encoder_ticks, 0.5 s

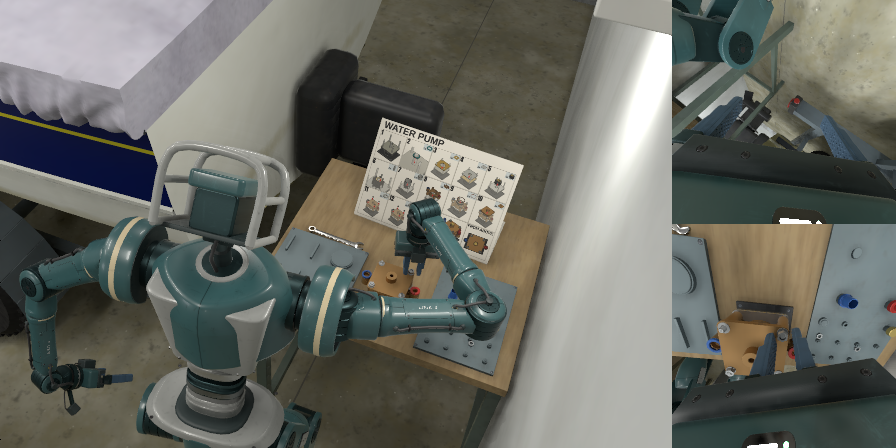R joints 73 72 -73 111 -95 92 25, 408 -347 929, -1 0 -100, 23 -97 0, 23. L joints 5 57 -119 63 -104 -66 -159, 82 390 557, 61 -46 -64, 18 87 -46, 110. Torso joints 381. Base. Camera -761 -391 2283, 67 15 -72, 27 -96 6
2877,2864,1214,3311,971,3100,2334,23,2108,2699,689,2769,870,1297,237,110,381,0,0,2048

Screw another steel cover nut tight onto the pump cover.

2867,2862,1227,3313,966,3105,1552,23,2108,2699,689,2769,870,1297,237,110,381,0,0,2048
